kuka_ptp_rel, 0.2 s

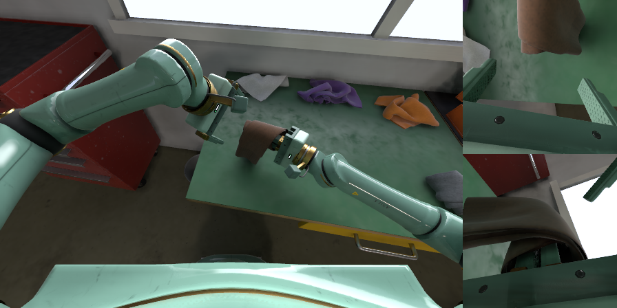R joints 27 50 -49 120 147 0 174, 483 -81 907, 60 80 -1, 10 -6 99, 5. L joints 80 27 -68 121 89 -99 -13, 477 3 961, 36 -42 -83, -67 50 -54, 109. Torso joints 260. Base. Head 0 57. Camera 169 0 1281, 54 0 -84, 0 -100 0

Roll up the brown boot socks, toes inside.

R: GRIP(0.0)
L: PTP_REL {A1 -2.42, A2 -1.20, A3 -2.30, A4 4.60, A5 -10.98, A6 -0.88, A7 5.95}
